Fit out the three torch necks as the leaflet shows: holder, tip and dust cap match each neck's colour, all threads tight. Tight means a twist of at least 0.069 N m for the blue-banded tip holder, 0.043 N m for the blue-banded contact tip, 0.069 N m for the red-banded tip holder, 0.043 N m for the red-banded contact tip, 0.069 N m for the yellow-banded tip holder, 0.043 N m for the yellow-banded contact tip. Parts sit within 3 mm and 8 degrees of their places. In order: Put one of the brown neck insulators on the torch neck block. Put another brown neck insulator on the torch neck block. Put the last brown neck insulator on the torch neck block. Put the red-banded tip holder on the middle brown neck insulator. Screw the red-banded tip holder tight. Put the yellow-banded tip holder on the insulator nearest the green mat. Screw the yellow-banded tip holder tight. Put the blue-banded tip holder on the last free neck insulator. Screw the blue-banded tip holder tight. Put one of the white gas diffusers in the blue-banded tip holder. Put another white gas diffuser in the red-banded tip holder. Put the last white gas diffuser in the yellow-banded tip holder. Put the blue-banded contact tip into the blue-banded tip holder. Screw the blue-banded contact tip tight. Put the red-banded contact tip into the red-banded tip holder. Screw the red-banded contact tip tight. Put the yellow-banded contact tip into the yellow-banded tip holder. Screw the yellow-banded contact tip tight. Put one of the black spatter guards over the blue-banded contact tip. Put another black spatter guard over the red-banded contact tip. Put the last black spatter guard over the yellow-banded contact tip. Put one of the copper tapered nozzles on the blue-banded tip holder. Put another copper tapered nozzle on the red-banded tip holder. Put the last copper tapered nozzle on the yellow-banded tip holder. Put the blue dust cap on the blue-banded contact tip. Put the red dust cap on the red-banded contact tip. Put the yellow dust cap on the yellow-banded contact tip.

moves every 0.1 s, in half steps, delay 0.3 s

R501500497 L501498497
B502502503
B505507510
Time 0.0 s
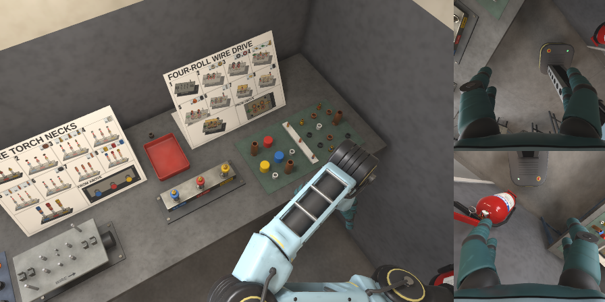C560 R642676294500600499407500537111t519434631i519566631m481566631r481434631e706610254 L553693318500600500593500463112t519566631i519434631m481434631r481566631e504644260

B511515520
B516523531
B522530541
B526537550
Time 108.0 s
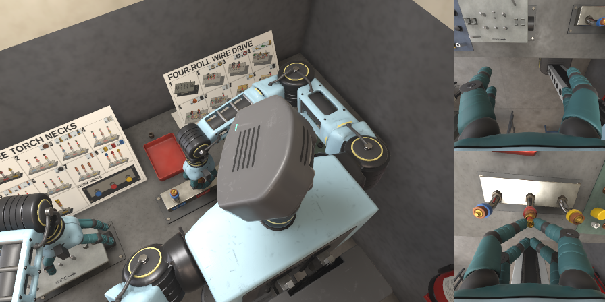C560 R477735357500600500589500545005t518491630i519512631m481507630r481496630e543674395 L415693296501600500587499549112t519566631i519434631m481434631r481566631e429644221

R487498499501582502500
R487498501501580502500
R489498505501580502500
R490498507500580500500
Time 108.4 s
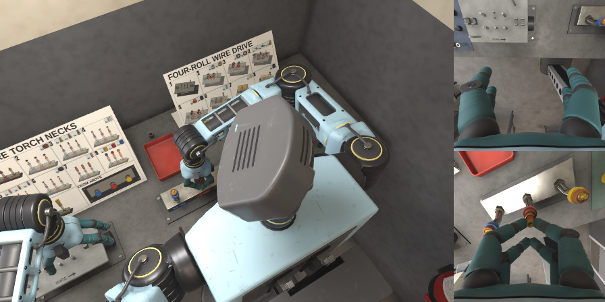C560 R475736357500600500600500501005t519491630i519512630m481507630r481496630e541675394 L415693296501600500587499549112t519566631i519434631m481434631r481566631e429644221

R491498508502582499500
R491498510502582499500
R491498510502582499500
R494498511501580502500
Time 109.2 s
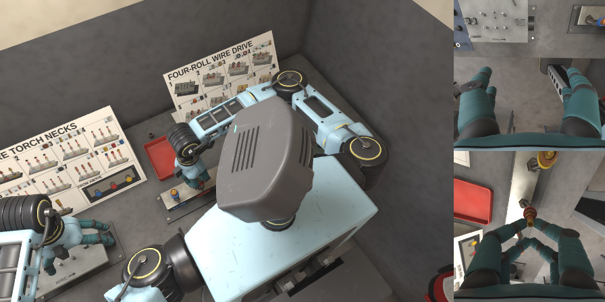C560 R471736359500600501558500419005t519491630i519512630m481507630r481496630e540678393 L415693296501600500587499549112t519566631i519434631m481434631r481566631e429644221

R501498513500582500500
R504498514500582500500
R504498514500580500500
R506498513500580500500
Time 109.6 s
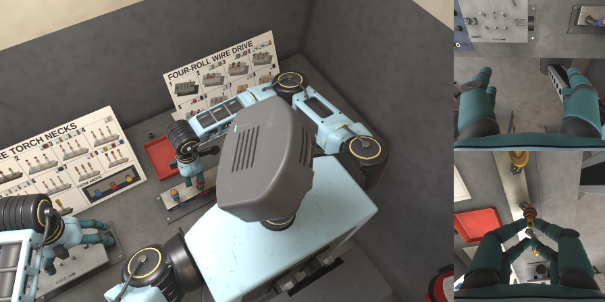C560 R471736361500600500522500402005t519491630i519512630m481507630r481496630e540679393 L415693296501600500587499549112t519566631i519434631m481434631r481566631e429644221

R507498512500580500500
R509498511500582500500
R511498510500582500500
R512498508500568500500
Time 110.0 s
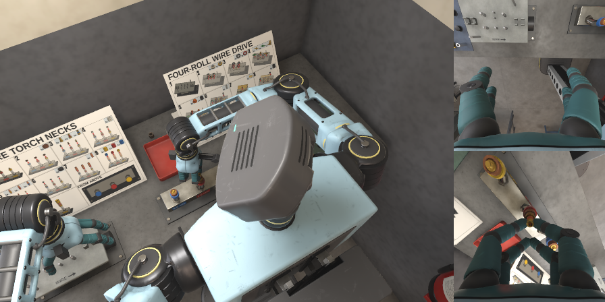C560 R471736364501600500472500404005t519491630i519512630m481507630r481496630e541681393 L415693296501600500587499549112t519566631i519434631m481434631r481566631e429644221

R511498504500544500500
R507498501
hold
hold
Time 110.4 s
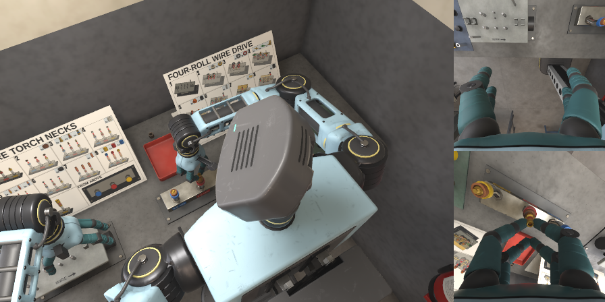C560 R472736365500600500437500422005t519491630i519512630m481507630r481496630e543682394 L415693296501600500587499549112t519566631i519434631m481434631r481566631e429644221

hold
hold
hold
hold
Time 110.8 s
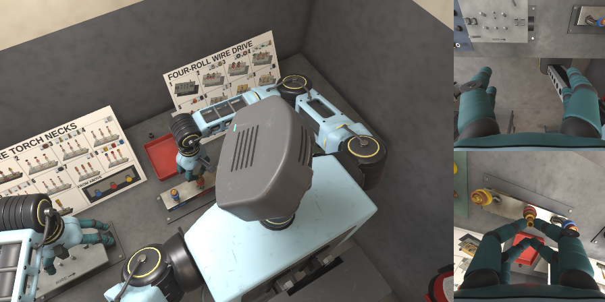C560 R472736365501600500434500425006t519490630i519513630m481507631r481495631e543683394 L415693296501600500587499549112t519566631i519434631m481434631r481566631e429644221

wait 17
Ri500485493m500486493
Rt500503499i500493497m500493497r500507497
Rt500499500i500501500m500501500r500499500
Rt500498500i500502500m500502500r500498500
Rt500496500i500504500m500504500r500496500
Rt500491500i500509500m500510500r500487500
Rt500491500i500509500m500510500
Rt500495500i500504500
Rt500499501i500499501r500495500
Rt500500501
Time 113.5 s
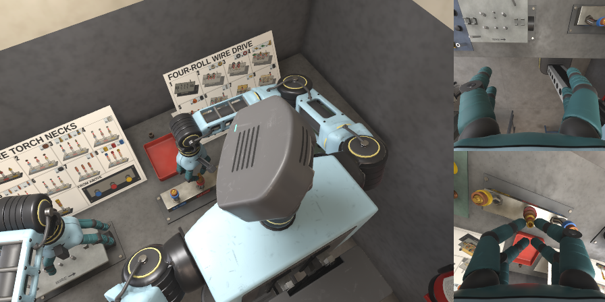C560 R472735365501600500435500424018t519484630i519518630m481513631r481488631e543682394 L415693296501600500587499549112t519566631i519434631m481434631r481566631e429644221

hold
Rm500501500
hold
hold
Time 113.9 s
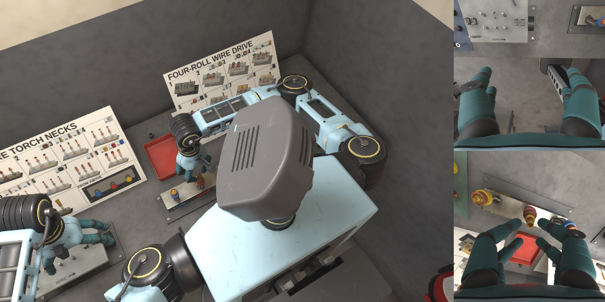C560 R472735365501600500435500424022t519481631i519519631m481519631r481481631e543682394 L415693296501600500587499549112t519566631i519434631m481434631r481566631e429644221

R501500497500482500500
R498500495500462500500
R496498491500432500500
R495498485500408500500
R496496482500394500500
R497496479500386500500
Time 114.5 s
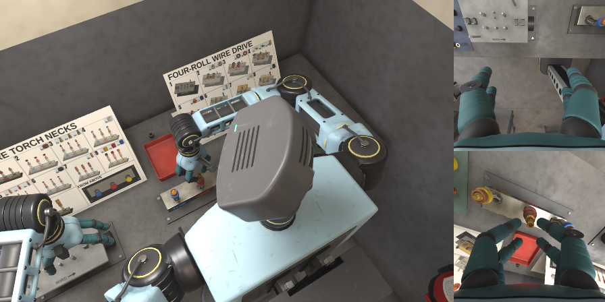C560 R472736365501600500444500417022t519480631i519519631m481520631r481481631e542682393 L415693296501600500587499549112t519566631i519434631m481434631r481566631e429644221

R500498480500386500500
R505498481500384500500
R506498480500386500500
R509498481500384500500
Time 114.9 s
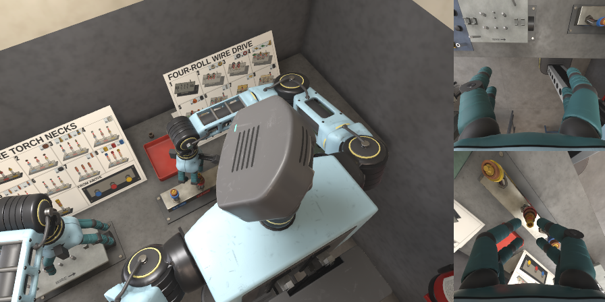C560 R471735362501600500498500400022t519480631i519519631m481520631r481481631e540680393 L415693296501600500587499549112t519566631i519434631m481434631r481566631e429644221

R512498482500386500500
R515498485500384500500
R518498486498386501500
R519500489498384501500
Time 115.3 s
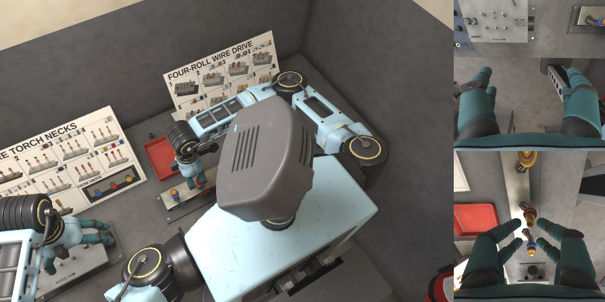C560 R471735359501600501559500419022t519480631i519519631m481520631r481481631e539678393 L415693296501600500587499549112t519566631i519434631m481434631r481566631e429644221

R520500491498386501500
R522500495500384500500
R522500499500386500500
R521500502500384500500
